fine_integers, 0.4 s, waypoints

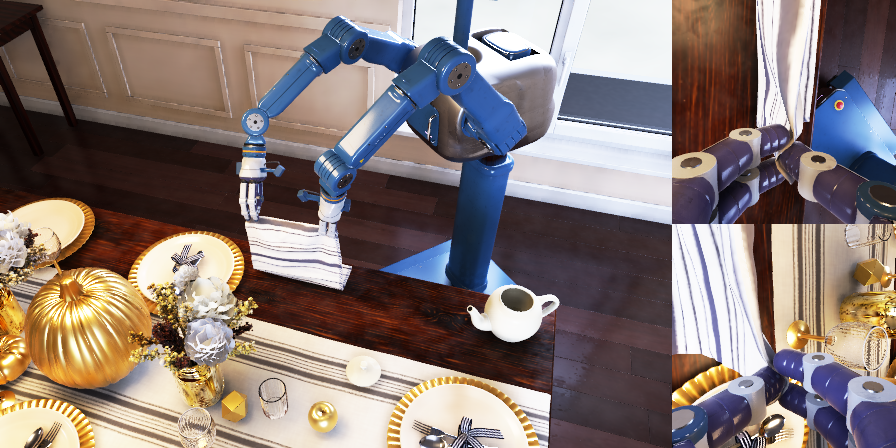R 715 43 242, 32 49 -81, 57 59 58, 0, tips 0 -8 146, 12 2 147, -12 3 147. L 562 187 244, -5 -25 -97, -67 -71 22, 0, tips 0 6 146, 12 -5 148, -12 -5 148. Camera 1003 1125 1220, -32 -66 -68, -89 46 -2
71496,4285,24167,10277,26826,9074,0,0,-839,14593,1152,209,14697,-1152,302,14674,56236,18700,24358,26901,-10403,688,0,0,643,14597,1151,-485,14792,-1152,-509,14767

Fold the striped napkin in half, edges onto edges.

74608,7737,19339,9864,25604,10433,8,0,671,13883,1152,-991,14121,-1152,-800,14173,59310,22163,19624,27755,-10720,698,0,0,-891,13854,1151,833,14204,-1152,717,14200
